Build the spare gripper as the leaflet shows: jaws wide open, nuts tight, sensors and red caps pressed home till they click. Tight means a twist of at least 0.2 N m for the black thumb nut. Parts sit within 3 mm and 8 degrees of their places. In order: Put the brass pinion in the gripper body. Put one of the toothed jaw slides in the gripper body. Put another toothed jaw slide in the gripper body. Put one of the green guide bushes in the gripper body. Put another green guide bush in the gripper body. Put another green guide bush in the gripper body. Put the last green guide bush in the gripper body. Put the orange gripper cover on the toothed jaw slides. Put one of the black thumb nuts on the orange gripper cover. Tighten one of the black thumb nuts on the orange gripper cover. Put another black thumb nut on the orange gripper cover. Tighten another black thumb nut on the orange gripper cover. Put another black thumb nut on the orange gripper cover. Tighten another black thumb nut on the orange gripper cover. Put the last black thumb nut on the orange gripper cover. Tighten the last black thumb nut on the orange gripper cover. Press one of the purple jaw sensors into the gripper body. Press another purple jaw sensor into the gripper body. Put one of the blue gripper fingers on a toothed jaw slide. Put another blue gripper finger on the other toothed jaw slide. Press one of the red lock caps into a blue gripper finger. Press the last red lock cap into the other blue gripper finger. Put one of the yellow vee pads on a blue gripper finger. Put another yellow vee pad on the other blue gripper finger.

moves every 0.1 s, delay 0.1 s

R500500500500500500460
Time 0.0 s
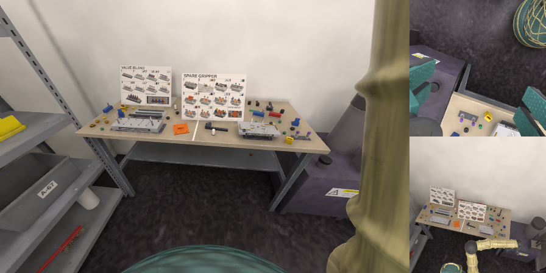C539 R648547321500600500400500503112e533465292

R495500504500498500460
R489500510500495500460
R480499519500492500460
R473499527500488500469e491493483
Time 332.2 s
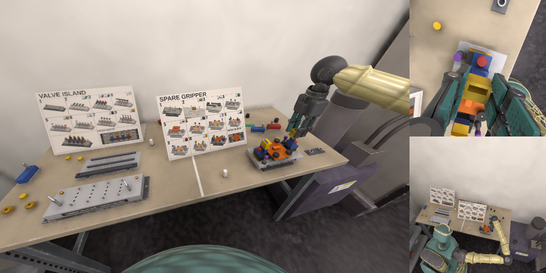C539 R597586364500600500523500403032e673552275

R500507500
R499512500
R499516500
R499514500
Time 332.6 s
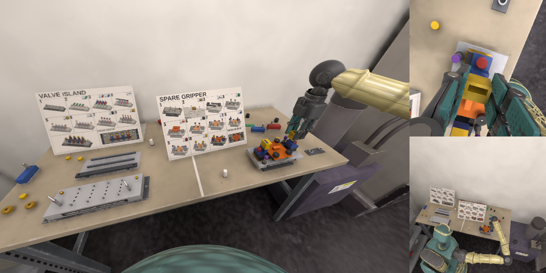C539 R597590364500600500523500403032e674553274

R499509499
hold
hold
R500501500
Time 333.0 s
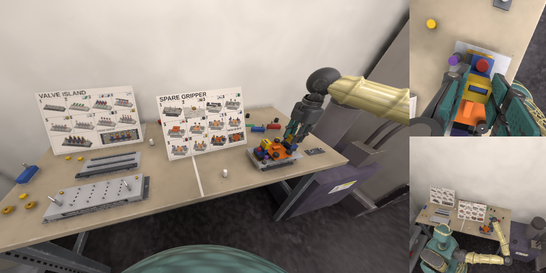C539 R597594364500600501523501403032e674554274

hold
R500501500500500500510
R500501500500500500507
hold
R499499500
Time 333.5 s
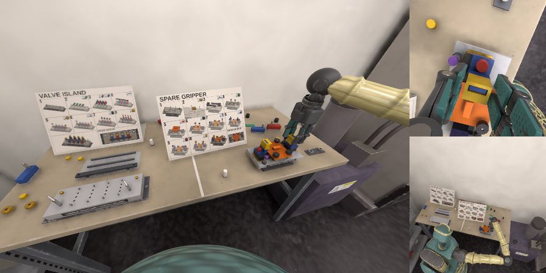C539 R597594364500600501523501403042e674554274

hold
hold
hold
R500490500
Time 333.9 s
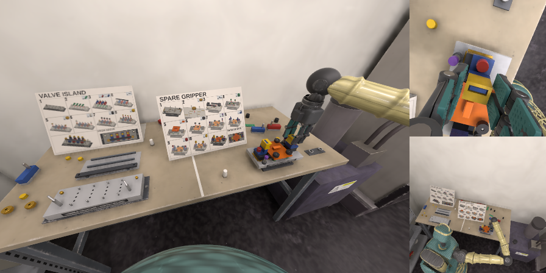C539 R597594364500600501523501403040e674554274

R499479499
R498468498e497493503
R497461495
R495459486
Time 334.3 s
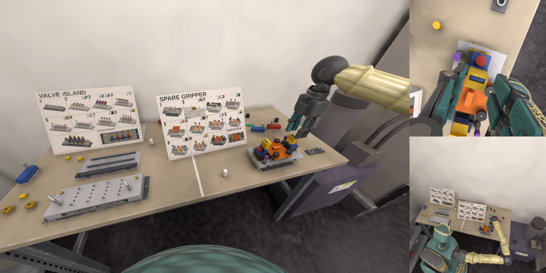C539 R597583364500600501523501403040e673552274

R492461477
R491466473
R492472476
R494480483
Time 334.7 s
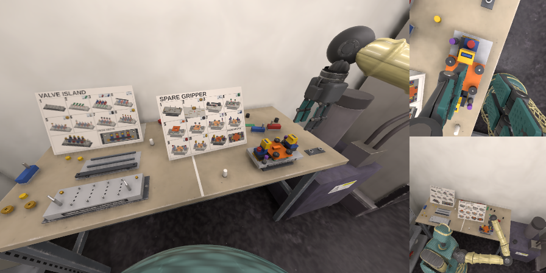C539 R594567354500600501523501403040e673547272

R496487489
R498494494
hold
hold
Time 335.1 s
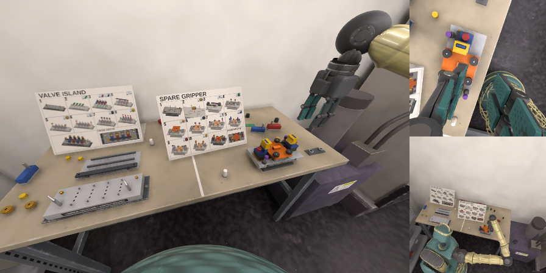C539 R592562350500600501523501403040e673545270

hold
hold
hold
hold
